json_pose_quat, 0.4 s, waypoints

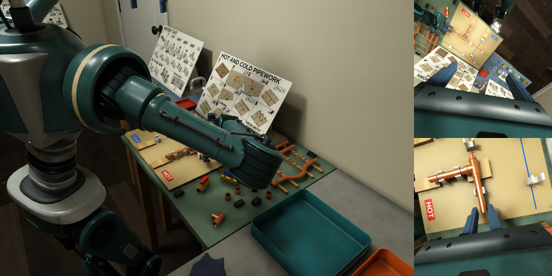R 368 -255 49, 19 42 -89, 92 -40 1, 22. L 416 1 511, 0 0 -100, 0 100 0, 110. Base. Camera -301 -658 683, 70 43 -58, 53 -85 1
{"right": {"position": [0.368, -0.255, 0.049], "rotation": [0.128, -0.812, -0.534, -0.200], "gripper": 0.022}, "left": {"position": [0.416, 0.001, 0.511], "rotation": [0.000, 0.000, 1.000, 0.000], "gripper": 0.110}, "base": [0.000, 0.000, 0.000]}

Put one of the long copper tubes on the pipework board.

{"right": {"position": [0.370, -0.270, 0.076], "rotation": [0.119, -0.831, -0.503, -0.205]}}
